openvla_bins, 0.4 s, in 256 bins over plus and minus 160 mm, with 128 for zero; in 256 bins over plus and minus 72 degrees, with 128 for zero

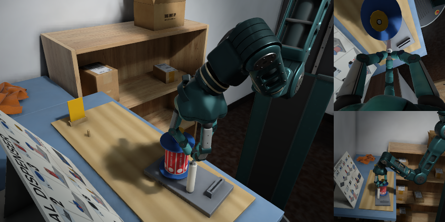R 59 83 529, -4 86 51, 95 18 -24, 9, tips 0 -14 152, 11 6 152, -11 6 152. Camera 1344, 4 -86 -51

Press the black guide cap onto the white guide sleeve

129 131 130 128 128 128 0 128 128 128 128 128 128 128 128 128
